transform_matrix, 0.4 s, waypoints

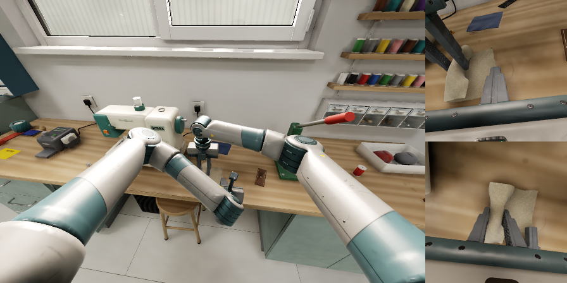R 620 106 30, 0 0 -100, 3 -100 0, 30. L 585 13 18, 82 9 -56, 4 -99 -11, 0. Base. Camera 142 10 588, 79 9 -61, 11 -99 0
right matrix: 1.000 0.029 0.001 0.620 0.029 -1.000 -0.001 0.106 0.001 0.001 -1.000 0.030; gripper: 0.030
left matrix: 0.565 0.037 0.824 0.585 -0.066 -0.994 0.091 0.013 0.822 -0.106 -0.559 0.018; gripper: 0.000
base: 0.000 0.000 0.000

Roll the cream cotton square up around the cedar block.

right matrix: 1.000 0.029 0.000 0.619 0.029 -1.000 0.001 0.108 0.000 -0.002 -1.000 0.024; gripper: 0.045
left matrix: 0.575 0.033 0.818 0.582 -0.067 -0.994 0.086 0.011 0.816 -0.104 -0.569 0.016
base: 0.000 0.001 0.000
